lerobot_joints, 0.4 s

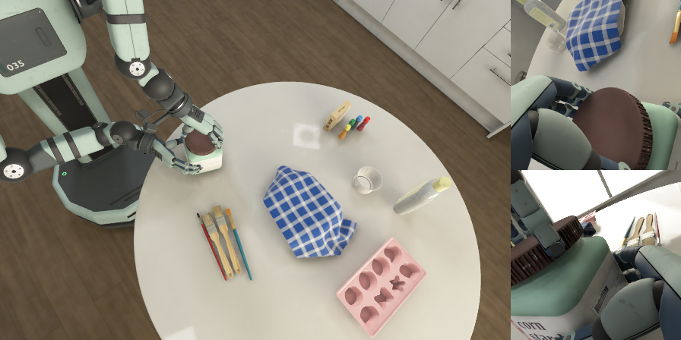R joints 31 0 89 88 -50 33 -75, 437 216 60, 33 92 -20, 94 -34 0, 81, tips 13 -4 105, 18 95 100, 4 94 103, -10 94 100. L joints 144 1 16 129 38 9 47, 454 234 128, -1 0 -100, -78 -63 1, 81, tips 14 11 103, 18 -90 104, 3 -89 105, -11 -86 102. Torso joints 663. Camera 816 17 833, -26 36 -90, 63 77 12
{"right_j1.pos": 31.5, "right_j2.pos": 0.0, "right_j3.pos": 88.5, "right_j4.pos": 87.7, "right_j5.pos": -49.9, "right_j6.pos": 33.3, "right_j7.pos": -74.9, "right_grip.pos": 100, "right_thumb_x.pos": 12.5, "right_thumb_y.pos": -3.6, "right_thumb_z.pos": 104.6, "right_index_x.pos": 17.8, "right_index_y.pos": 95.0, "right_index_z.pos": 99.8, "right_middle_x.pos": 3.6, "right_middle_y.pos": 93.6, "right_middle_z.pos": 102.7, "right_ring_x.pos": -10.4, "right_ring_y.pos": 93.6, "right_ring_z.pos": 100.0, "left_j1.pos": 144.2, "left_j2.pos": 1.0, "left_j3.pos": 16.4, "left_j4.pos": 128.7, "left_j5.pos": 37.8, "left_j6.pos": 8.5, "left_j7.pos": 46.6, "left_grip.pos": 100, "left_thumb_x.pos": 14.3, "left_thumb_y.pos": 10.5, "left_thumb_z.pos": 103.0, "left_index_x.pos": 17.8, "left_index_y.pos": -90.1, "left_index_z.pos": 103.6, "left_middle_x.pos": 3.1, "left_middle_y.pos": -88.6, "left_middle_z.pos": 104.9, "left_ring_x.pos": -10.9, "left_ring_y.pos": -85.6, "left_ring_z.pos": 101.7, "t1.pos": 662.5}

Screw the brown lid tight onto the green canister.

{"right_j1.pos": 31.5, "right_j2.pos": 0.2, "right_j3.pos": 88.6, "right_j4.pos": 87.8, "right_j5.pos": -49.5, "right_j6.pos": 33.3, "right_j7.pos": -74.6, "right_grip.pos": 87, "right_thumb_x.pos": 10.7, "right_thumb_y.pos": 20.3, "right_thumb_z.pos": 105.6, "right_index_x.pos": 16.8, "right_index_y.pos": 87.0, "right_index_z.pos": 102.8, "right_middle_x.pos": 3.0, "right_middle_y.pos": 82.5, "right_middle_z.pos": 104.5, "right_ring_x.pos": -9.4, "right_ring_y.pos": 85.6, "right_ring_z.pos": 103.0, "left_j1.pos": 147.4, "left_j2.pos": 18.8, "left_j3.pos": 7.7, "left_j4.pos": 133.1, "left_j5.pos": 17.5, "left_j6.pos": 22.8, "left_j7.pos": -5.5, "left_grip.pos": 90, "left_thumb_x.pos": 9.3, "left_thumb_y.pos": -16.5, "left_thumb_z.pos": 105.0, "left_index_x.pos": 17.1, "left_index_y.pos": -73.9, "left_index_z.pos": 107.6, "left_middle_x.pos": 3.3, "left_middle_y.pos": -75.1, "left_middle_z.pos": 105.8, "left_ring_x.pos": -9.8, "left_ring_y.pos": -78.5, "left_ring_z.pos": 102.6, "t1.pos": 662.2}
